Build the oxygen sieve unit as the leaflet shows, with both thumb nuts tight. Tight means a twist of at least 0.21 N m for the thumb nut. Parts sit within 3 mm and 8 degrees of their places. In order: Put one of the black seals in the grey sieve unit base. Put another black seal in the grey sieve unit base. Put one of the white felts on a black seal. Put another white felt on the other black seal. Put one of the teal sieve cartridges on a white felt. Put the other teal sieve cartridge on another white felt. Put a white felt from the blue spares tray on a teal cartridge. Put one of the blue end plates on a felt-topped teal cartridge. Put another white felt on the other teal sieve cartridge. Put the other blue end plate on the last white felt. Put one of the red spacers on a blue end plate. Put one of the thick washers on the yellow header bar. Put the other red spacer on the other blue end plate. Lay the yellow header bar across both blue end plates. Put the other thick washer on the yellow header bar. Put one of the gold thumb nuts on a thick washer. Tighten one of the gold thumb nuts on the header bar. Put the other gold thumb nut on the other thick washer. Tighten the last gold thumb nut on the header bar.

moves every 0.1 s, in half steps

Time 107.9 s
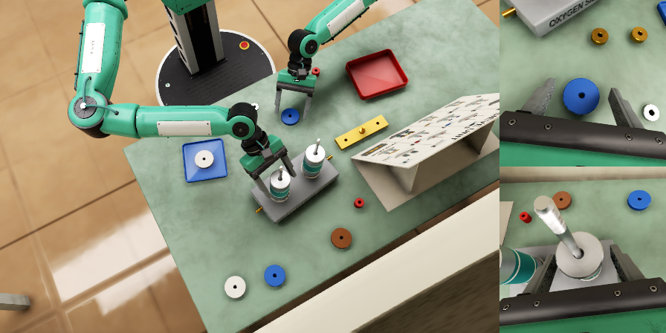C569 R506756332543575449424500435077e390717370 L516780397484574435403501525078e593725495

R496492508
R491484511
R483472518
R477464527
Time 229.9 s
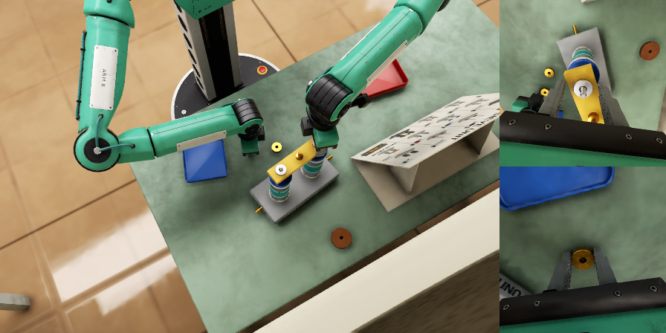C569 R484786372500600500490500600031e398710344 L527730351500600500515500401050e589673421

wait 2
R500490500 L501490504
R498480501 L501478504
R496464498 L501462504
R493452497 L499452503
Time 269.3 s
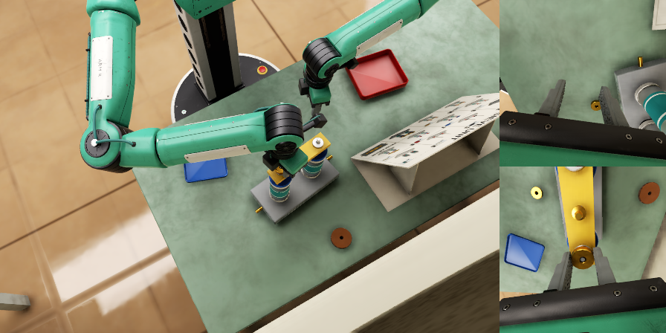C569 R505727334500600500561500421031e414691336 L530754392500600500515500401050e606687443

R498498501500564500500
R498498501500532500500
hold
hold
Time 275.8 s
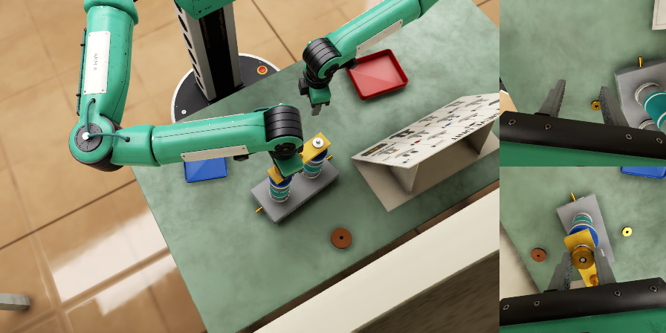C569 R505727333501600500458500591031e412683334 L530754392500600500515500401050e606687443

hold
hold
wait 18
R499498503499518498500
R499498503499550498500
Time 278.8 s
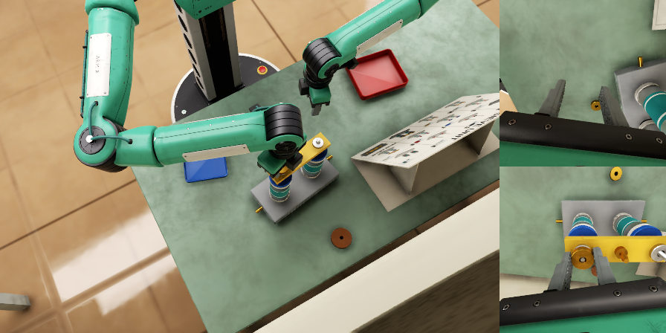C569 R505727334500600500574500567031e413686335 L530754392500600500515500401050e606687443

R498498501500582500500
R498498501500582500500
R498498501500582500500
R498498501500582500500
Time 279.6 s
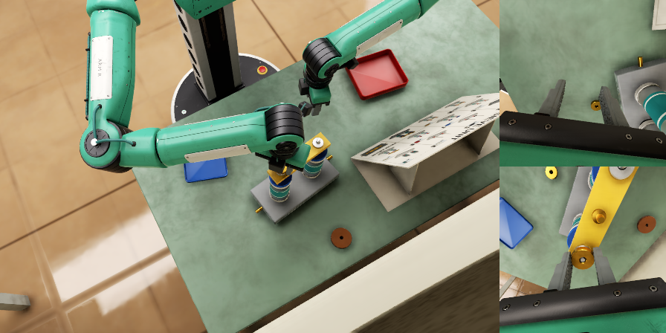C569 R505727334500600500589500455031e414691336 L530754392500600500515500401050e606687443

R498498501500582500500
R498498501500582500500
R499498503500582500500
R499498503500564500500
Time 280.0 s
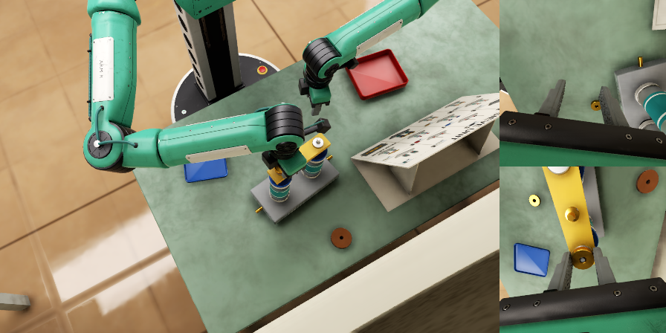C569 R505727334500600500549500413031e414693336 L530754392500600500515500401050e606687443

R499498503499532498500
hold
hold
R499498503500500500517
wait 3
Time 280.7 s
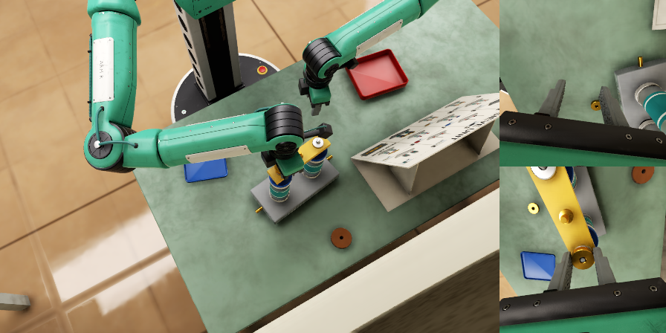C569 R505727334500600500542500409031e414694336 L530754392500600500515500401050e606687443

hold
hold
hold
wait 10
R498498501500486500500
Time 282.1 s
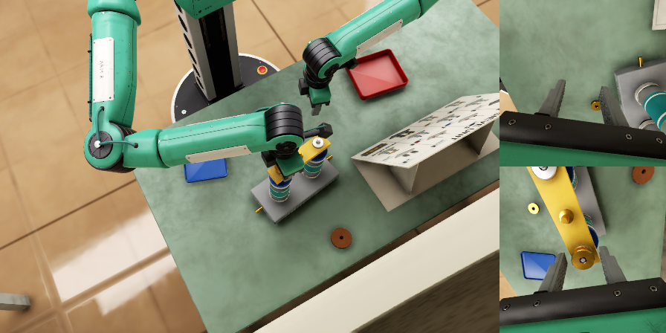C569 R505727334500600500542500409048e414694336 L530754392500600500515500401050e606687443

R498498501500462500500
R498498501500444500500
R498498501500438500500
R499498503499436498500
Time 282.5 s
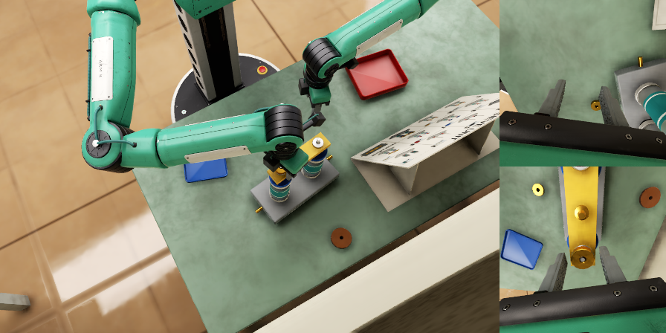C569 R505727334500600500575500434048e414692336 L530754392500600500515500401050e606687443

R499498503499436498500
R499498503498436501500
R501498502498436501500
R501498502500438500500
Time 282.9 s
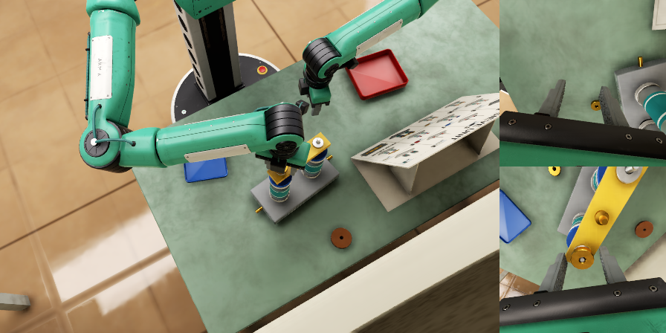C569 R505727334500600499595500470048e414690336 L530754392500600500515500401050e606687443

R499498503500438500500
R498498501500438500500
R499498503500436500500
R499498503500436500500
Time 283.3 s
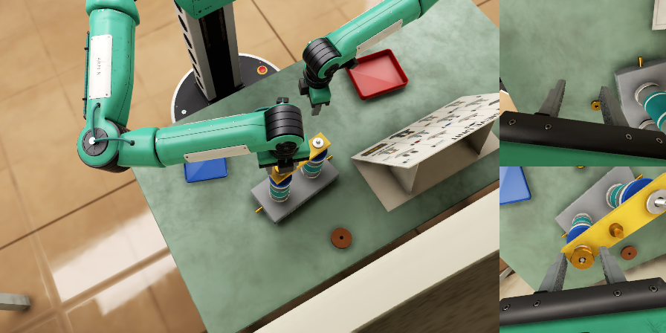C569 R505727334500600500598500521048e413689335 L530754392500600500515500401050e606687443

R498498501499436498500
R498498501499438498500
R498498501500438500500
R499498503500438500500
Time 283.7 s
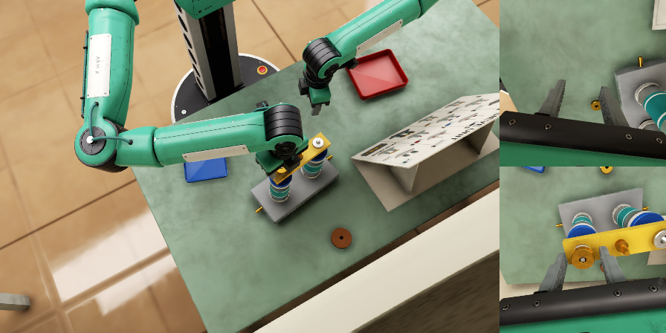C569 R505727333501600500578500563048e413687335 L530754392500600500515500401050e606687443

R499498503500436500500
R498498501500436500500
R498498501500438500500
R499498503500438500500
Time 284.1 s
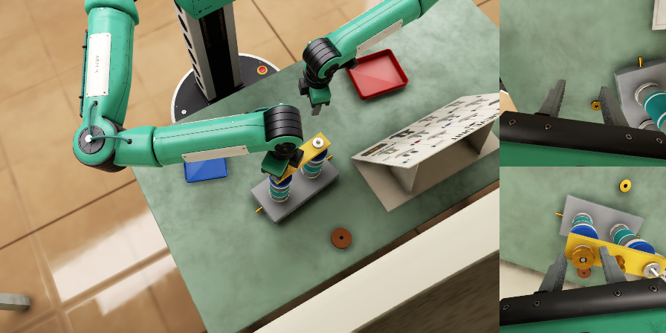C569 R505727333501600500547500588048e412686335 L530754392500600500515500401050e606687443

R499496503500436500500
R499496503499436498500
R498498501499438498500
R498500501500438500500
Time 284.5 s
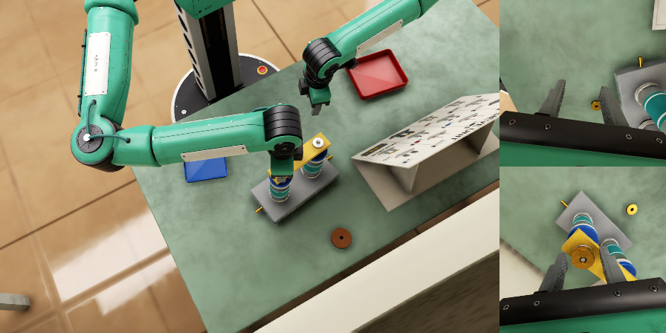C569 R505727333501600500496500600048e412685335 L530754392500600500515500401050e606687443

R499498503500436500500
R501498504500436500500
R499498503498450501500
hold
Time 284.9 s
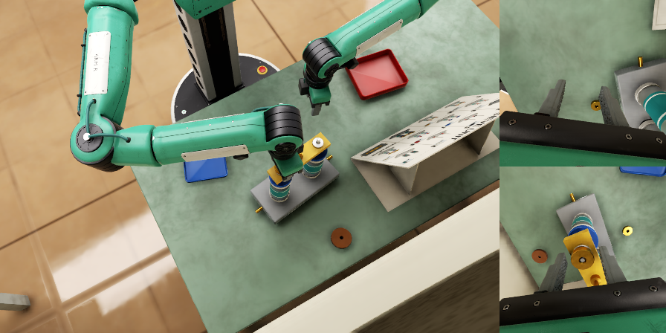C569 R505727334500600500458500591048e412684334 L530754392500600500515500401050e606687443

R501498502500494500500
hold
hold
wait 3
R498498501500500500494
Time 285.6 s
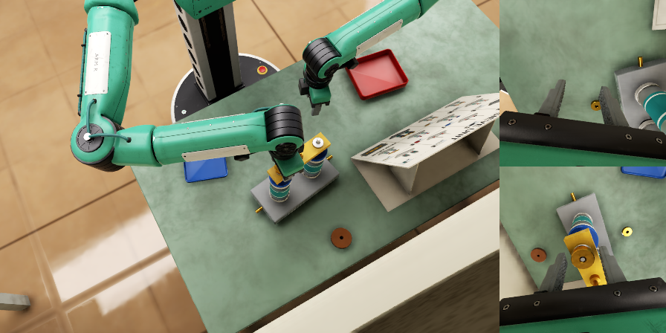C569 R505727334501600500457500591048e412684334 L530754392500600500515500401050e606687443

hold
hold
R499498503499500498494
hold
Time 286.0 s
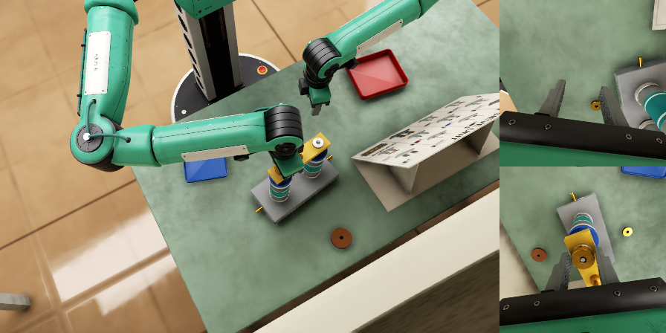C569 R505727333501600500457500590036e412684334 L530754392500600500515500401050e606687443

R499498503500500500494
hold
R499498503500500500494
hold
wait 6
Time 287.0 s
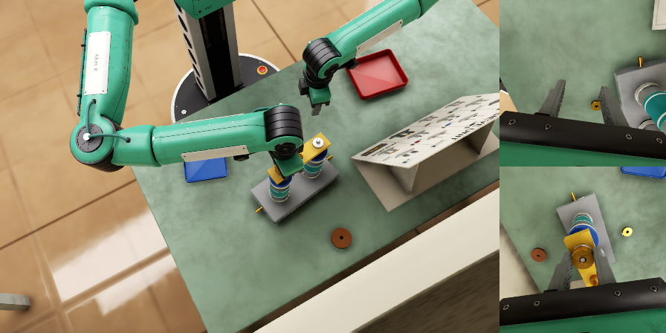C569 R505727334501600500457500590031e412684334 L530754392500600500515500401050e606687443

hold
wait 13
R499498503500518500500
R499498503500550500500
R499498503500574500500
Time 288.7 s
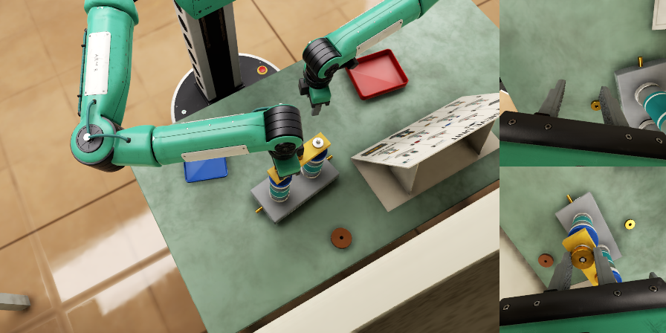C569 R505727334501600500480500598031e412684334 L530754392500600500515500401050e606687443

R499498503500582500500
R499498503500582500500
R499498503500580500500
R499498503500580500500
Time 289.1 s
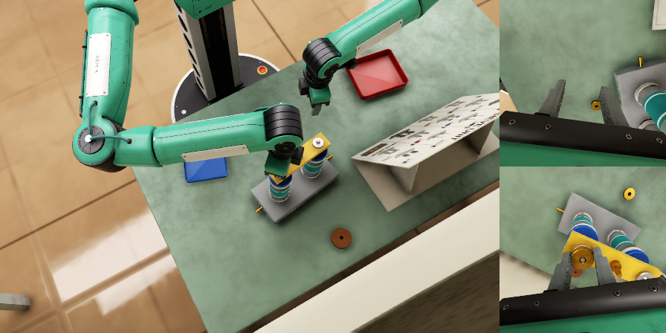C569 R505727334501600500538500592031e412686335 L530754392500600500515500401050e606687443

R499498503500582500500
R499498503500582500500
R499498503500582500500
R499498503502582499500
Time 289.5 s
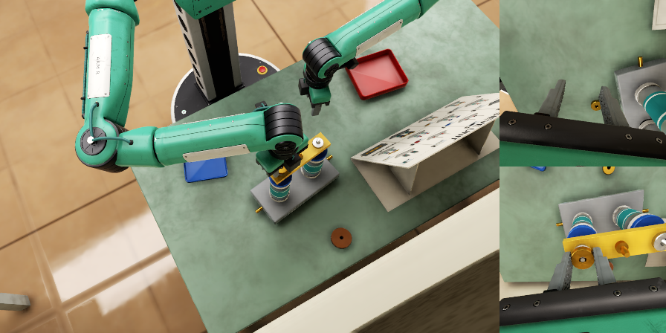C569 R505727334501600499584500554031e413688335 L530754392500600500515500401050e606687443

R499498503502582499500
R499498503500580500500
R499498503500580500500
R498498501500582500500
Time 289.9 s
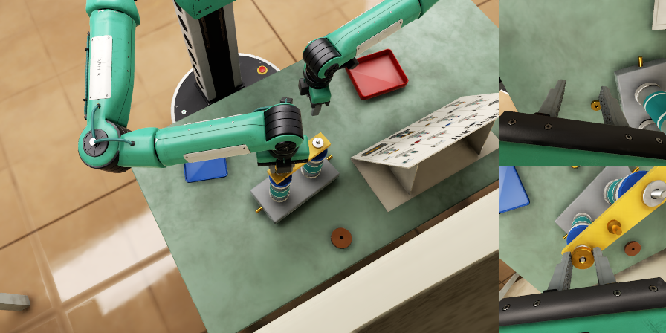C569 R505727334500600499600500498031e413690335 L530754392500600500515500401050e606687443

R498498501500582500500
R498498501500582500500
R498498501500582500500
R498498501500582500500
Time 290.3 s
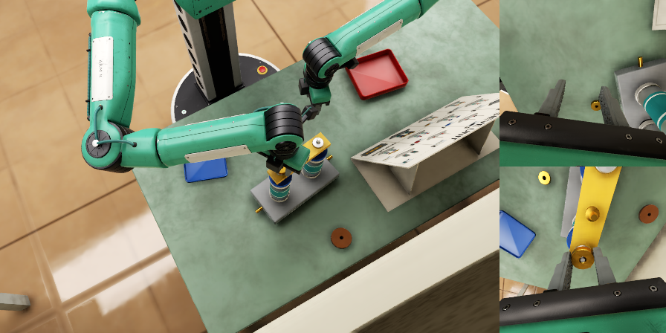C569 R505727334500600499582500442031e414692336 L530754392500600500515500401050e606687443

R499498503502582499500
R499498503502582499500
R498498501500564500500
R498498501500532500500
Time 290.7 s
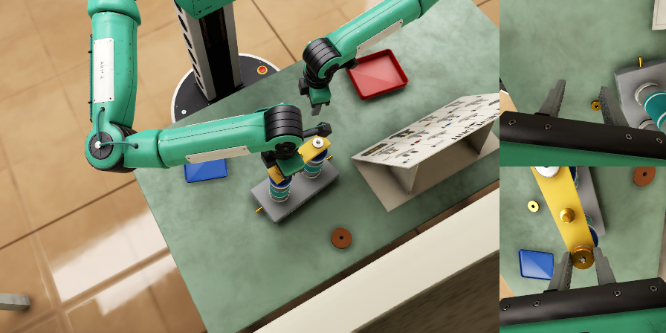C569 R505727334500600500543500410031e414695337 L530754392500600500515500401050e606687443

hold
hold
R498498501500500500517
hold
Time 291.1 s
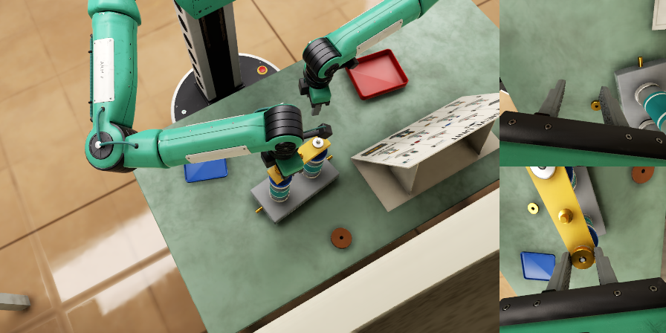C569 R505727334500600500542500409033e414695337 L530754392500600500515500401050e606687443

hold
R499498503
hold
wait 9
R499498503500486500500
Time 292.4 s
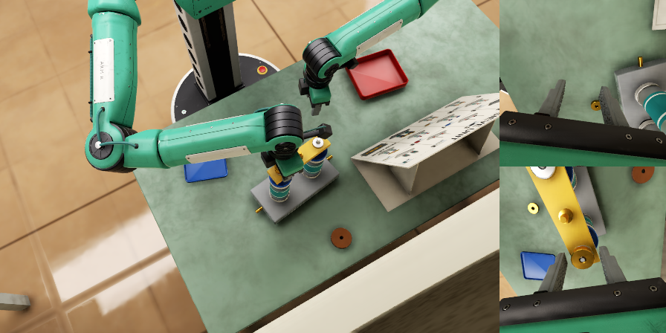C569 R505727334500600500542500409048e414695337 L530754392500600500515500401050e606687443

R499498503500462500500
R498498501500444500500
R498498501500436500500
R499498503500436500500
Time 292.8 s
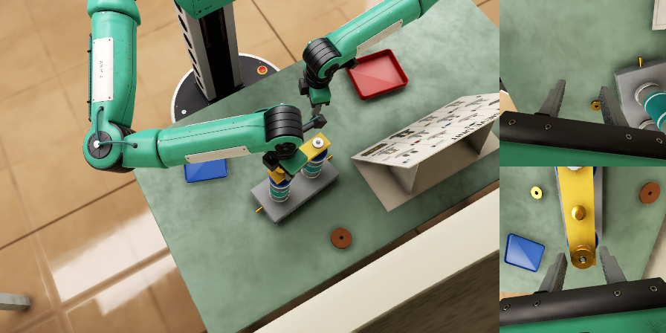C569 R505727334500600500571500430048e414693336 L530754392500600500515500401050e606687443

R499498503499438498500
R499498503499438498500
R499498503500436500500
R501498502498436501500
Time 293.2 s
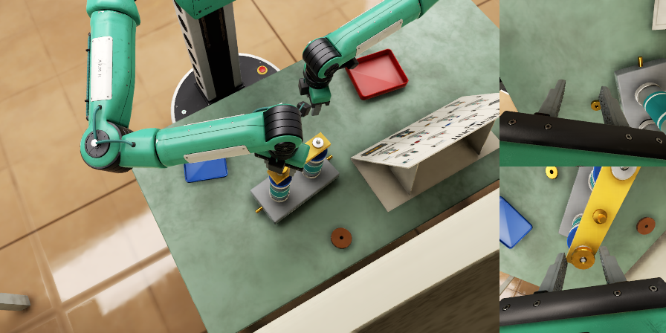C569 R505727334500600500595500469048e413692336 L530754392500600500515500401050e606687443

R501498502500438500500
R499498503500438500500
R497498502500436500500
R499498503499436498500
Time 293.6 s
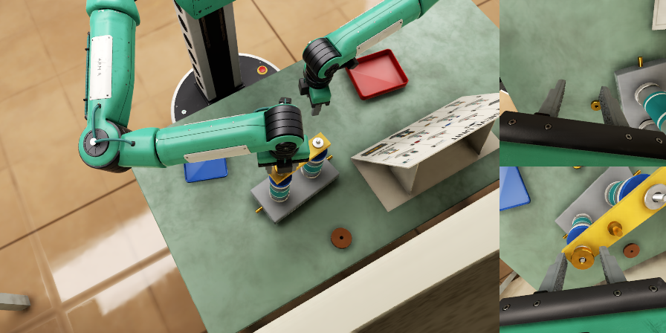C569 R505727334500600500599500515048e413690335 L530754392500600500515500401050e606687443

R499498503499438498500
R498498501500438500500
R498498501500436500500
R501498502500436500500
